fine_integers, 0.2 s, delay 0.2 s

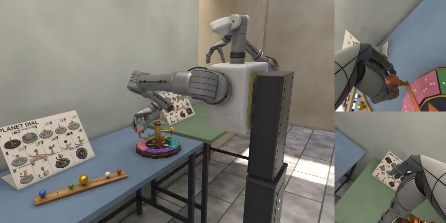R 409 -526 521, 0 0 -100, 100 0 0, 104, tips 9 -10 133, 25 112 135, 7 113 135, -11 113 131. L 654 6 121, -13 41 -90, -87 -48 -9, 27, tips 15 -29 134, 26 -72 136, 7 -72 135, -11 -46 61. Base. Camera -329 1010 611, 58 -77 -26, -80 -60 -1
40906,-52592,52087,-22193,-22189,5,10370,877,-991,13309,2489,11226,13492,652,11269,13534,-1138,11309,13134,65376,648,12070,-24285,13984,4760,2717,1496,-2871,13425,2554,-7192,13568,702,-7224,13504,-1060,-4606,6132,0,0,0

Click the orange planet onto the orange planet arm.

40826,-52572,52132,-22202,-22199,11,10370,878,-985,13311,2491,11221,13493,655,11266,13535,-1140,11305,13136,65295,648,12510,-24298,13985,4755,1234,1398,-3283,13316,2496,-6926,13513,705,-7056,13452,-1059,-4458,6434,-1,-1,-2
